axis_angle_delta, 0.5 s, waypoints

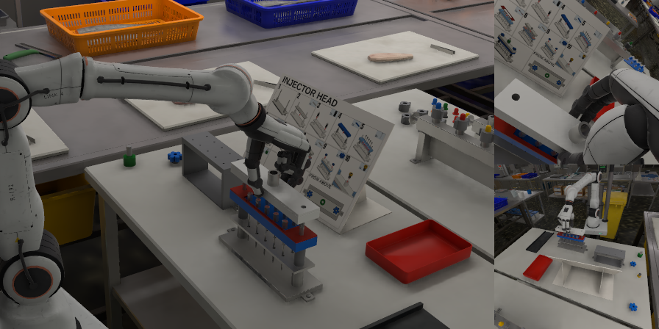R 559 -166 1057, 1 -1 -100, 98 -19 1, 50, tips 22 30 177, 34 101 178, 9 101 178, -14 61 80, -31 60 72. Base. Camera -441 -1088 1811, 63 63 -46, 72 -69 4

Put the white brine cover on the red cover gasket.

position: 0.0 0.0 -0.5; gripper: 3.5; thumb: 0.2 2.9 -0.7; index: -0.2 -1.3 -0.3; middle: -0.1 -1.4 -0.4; ring: 0.0 0.0 0.0; little: 0.1 0.0 0.0
base: 0.0 0.0 0.0
